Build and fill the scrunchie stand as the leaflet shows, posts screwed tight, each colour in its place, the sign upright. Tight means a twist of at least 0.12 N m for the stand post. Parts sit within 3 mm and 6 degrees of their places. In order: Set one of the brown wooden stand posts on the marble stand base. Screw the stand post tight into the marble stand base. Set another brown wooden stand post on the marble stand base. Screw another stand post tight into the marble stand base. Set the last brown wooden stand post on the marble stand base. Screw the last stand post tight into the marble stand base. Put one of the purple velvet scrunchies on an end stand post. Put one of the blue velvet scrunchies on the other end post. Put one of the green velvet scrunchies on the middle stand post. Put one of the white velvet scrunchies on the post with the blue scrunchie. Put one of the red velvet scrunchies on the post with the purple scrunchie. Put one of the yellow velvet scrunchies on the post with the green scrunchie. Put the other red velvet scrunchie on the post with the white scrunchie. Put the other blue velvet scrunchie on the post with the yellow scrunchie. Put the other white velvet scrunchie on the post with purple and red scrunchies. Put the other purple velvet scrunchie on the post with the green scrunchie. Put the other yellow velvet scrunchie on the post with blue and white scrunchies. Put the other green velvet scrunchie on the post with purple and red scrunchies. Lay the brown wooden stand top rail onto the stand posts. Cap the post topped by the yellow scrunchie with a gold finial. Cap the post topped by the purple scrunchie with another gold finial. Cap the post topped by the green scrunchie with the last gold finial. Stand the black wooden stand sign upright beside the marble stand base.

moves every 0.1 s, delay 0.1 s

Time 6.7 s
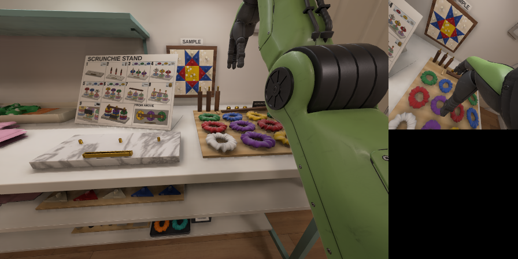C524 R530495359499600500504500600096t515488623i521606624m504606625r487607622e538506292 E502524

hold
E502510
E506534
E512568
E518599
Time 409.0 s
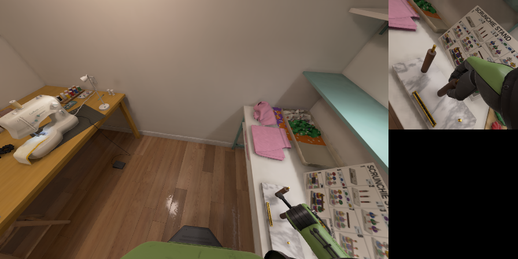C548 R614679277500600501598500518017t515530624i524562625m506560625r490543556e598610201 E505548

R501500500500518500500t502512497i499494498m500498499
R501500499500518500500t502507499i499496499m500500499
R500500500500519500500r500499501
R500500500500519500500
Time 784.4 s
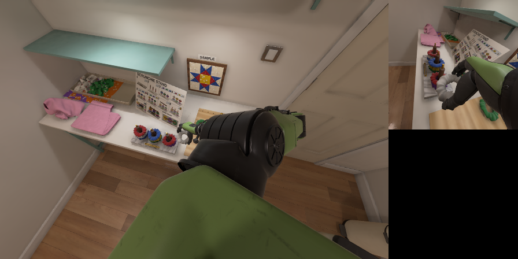C560 R480667335465593490444487582079t515499625i523593626m506593626r490543555e577600303 E442560

R465488511498517503500
R467493511496517502500t499513501m501495499
R471497511495515500500
R476501510495513498500
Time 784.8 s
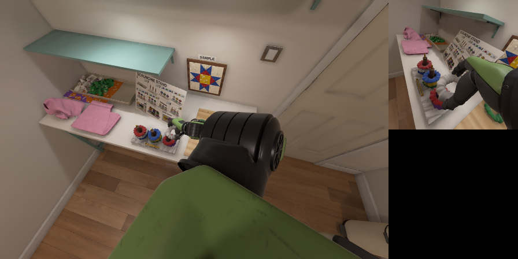C560 R465663340459591496466489594079t515499625i523593626m507593625r490543555e562617295 E442560

R482504509495511497500
R487505506495508497500
R491505503496505497500
R494504502497503498500
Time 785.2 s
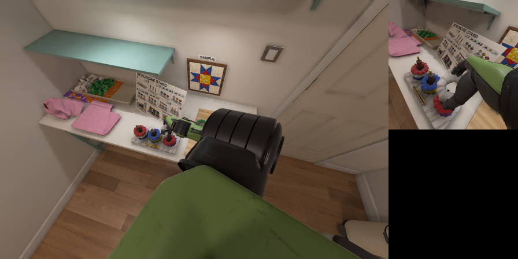C560 R458665343463593494480498598079t514499625i523593626m507593625r490543555e550624293 E442560

R497502501
hold
hold
R501504501500500499500
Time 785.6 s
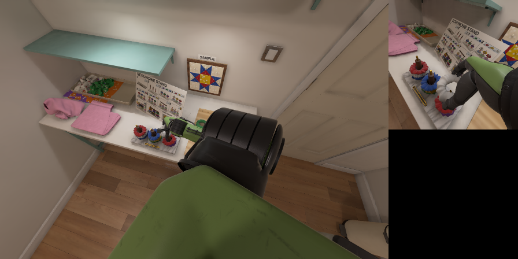C560 R457665343464593493482500598079t514499625i523593626m507593625r490543555e548625292 E442560

R501509502500499499500
R501515501
R501520500500498500500
R500523499500497500500
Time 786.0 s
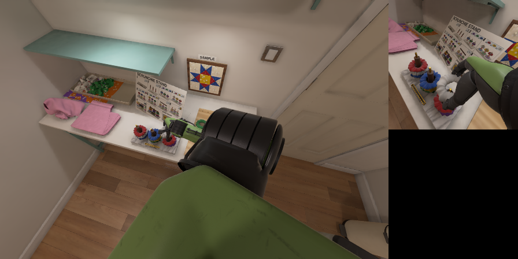C560 R458671343465593493480500598079t514499625i523593626m507593625r490543555e548626291 E442560

R500524499500497500500
R500525500500497501500t502513501
R500524500
R500523500500498500500
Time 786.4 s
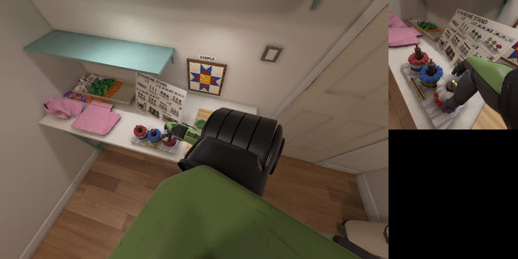C560 R457682343464593491476500597079t515499625i523593626m507593625r490543555e546627288 E442560

R500521500500498500500
R499517500
R499512500500499500500
Rt499513501
